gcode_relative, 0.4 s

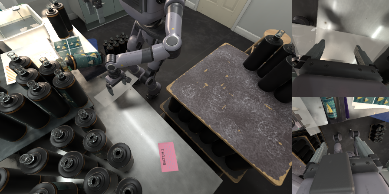R 400 47 299, 0 0 -100, 0 -100 0, 94. L 493 306 13, 0 0 -100, 99 16 0, 94. Camera 692 775 705, -35 -39 -85, -76 65 2

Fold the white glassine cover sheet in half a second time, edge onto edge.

T2 G91 G1 X-24.5 Y-0.2 Z0.0 A-0.3 B0.1 C-7.8 S94.0
